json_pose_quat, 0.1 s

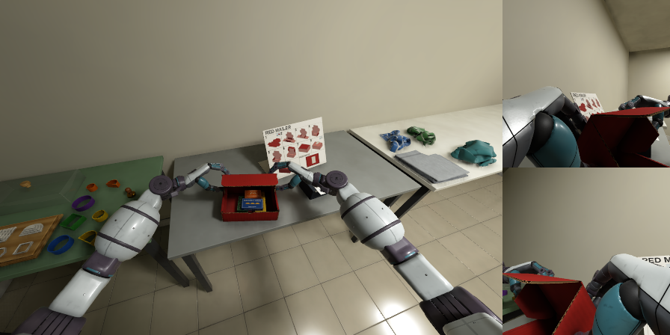R 689 -109 955, 0 80 -60, 74 40 54, 47, tips 21 24 153, 29 92 155, 6 92 154. L 681 124 957, 6 -80 -59, -77 34 -54, 47, tips 22 -24 153, 30 -92 155, 6 -92 155. Base. Head 0 42. Camera 156 0 1517, 74 0 -67, 0 -100 0
{"right": {"position": [0.689, -0.109, 0.955], "rotation": [0.180, -0.361, -0.818, -0.410], "gripper": 0.047, "thumb": [0.021, 0.024, 0.153], "index": [0.029, 0.092, 0.155], "middle": [0.006, 0.092, 0.154]}, "left": {"position": [0.681, 0.124, 0.957], "rotation": [0.167, 0.391, -0.803, 0.419], "gripper": 0.047, "thumb": [0.022, -0.024, 0.153], "index": [0.030, -0.092, 0.155], "middle": [0.006, -0.092, 0.155]}, "base": [0.000, 0.000, 0.000], "head": [-0.002, 0.735]}

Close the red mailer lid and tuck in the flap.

{"right": {"position": [0.685, -0.108, 0.949], "rotation": [0.160, -0.350, -0.821, -0.421], "gripper": 0.046, "thumb": [0.021, 0.025, 0.153], "index": [0.029, 0.091, 0.155], "middle": [0.006, 0.091, 0.154]}, "left": {"position": [0.676, 0.124, 0.952], "rotation": [0.145, 0.380, -0.808, 0.427], "gripper": 0.045, "thumb": [0.022, -0.026, 0.153], "index": [0.030, -0.090, 0.155]}}
